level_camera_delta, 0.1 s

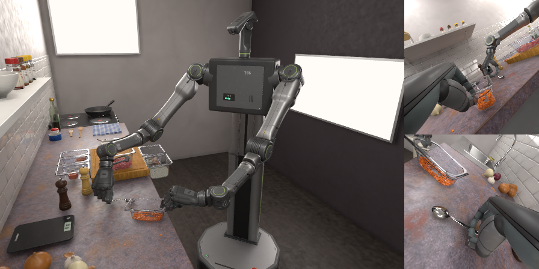R -436 715 1131, 0 100 0, 8 0 -100, 0, tips 20 44 128, 22 63 129, 8 53 77, -12 50 68, -26 49 62. L -158 659 1006, -70 71 12, 71 71 -4, 0, tips 18 -45 148, 19 -65 149, 7 -53 74, -12 -51 67, -26 -50 60. Camera 722, 0 32 95, 100 0 0

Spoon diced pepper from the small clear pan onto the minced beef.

R500489501500500500501t501503497i501497498m500500500r500500500l501500501 L500500500500500500500t500492498i502511496m500500501r500501500l501501500
